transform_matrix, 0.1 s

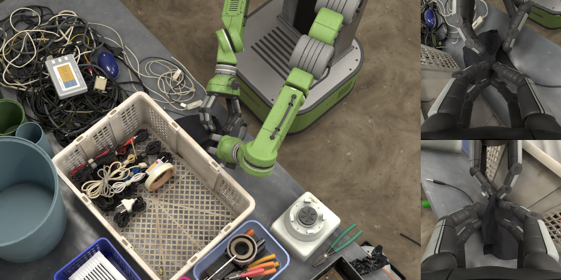R 573 211 42, 69 60 -40, 72 -55 42, 30, tips 18 -23 146, 18 23 147, -18 23 146, -18 -23 147. L 616 253 54, -1 -63 -78, -59 63 -50, 0, tips 18 8 148, 18 -7 148, -18 -5 149, -18 5 149. Camera 1145 805 1795, -28 -30 -91, -75 66 1
right matrix: -0.034 0.721 0.692 0.573 0.583 -0.548 0.600 0.211 0.812 0.423 -0.402 0.042; gripper: 0.030; thumb: 0.018 -0.023 0.146; index: 0.018 0.023 0.147; middle: -0.018 0.023 0.146; ring: -0.018 -0.023 0.147
left matrix: -0.804 -0.595 -0.014 0.616 -0.455 0.629 -0.630 0.253 0.383 -0.500 -0.776 0.054; gripper: 0.000; thumb: 0.018 0.008 0.148; index: 0.018 -0.007 0.148; middle: -0.018 -0.005 0.149; ring: -0.018 0.005 0.149

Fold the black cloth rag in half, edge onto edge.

right matrix: -0.038 0.716 0.697 0.580 0.573 -0.556 0.602 0.208 0.819 0.423 -0.389 0.041; gripper: 0.029
left thumb: 0.018 -0.005 0.143; index: 0.018 0.009 0.140; middle: -0.018 0.011 0.141; ring: -0.018 -0.011 0.141
